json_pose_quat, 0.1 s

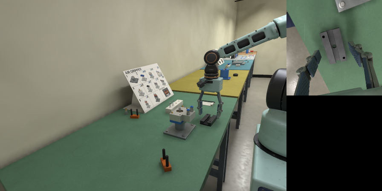R 297 -293 51, 0 1 -100, 100 -7 0, 78. Base. Camera 115 488 400, 58 -76 -30, -80 -59 -8
{"arm": {"position": [0.297, -0.293, 0.051], "rotation": [0.002, -0.732, -0.681, -0.002], "gripper": 0.078}, "base": [0.000, 0.000, 0.000]}

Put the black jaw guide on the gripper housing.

{"arm": {"position": [0.297, -0.293, 0.050], "rotation": [-0.001, -0.732, -0.681, -0.001]}}
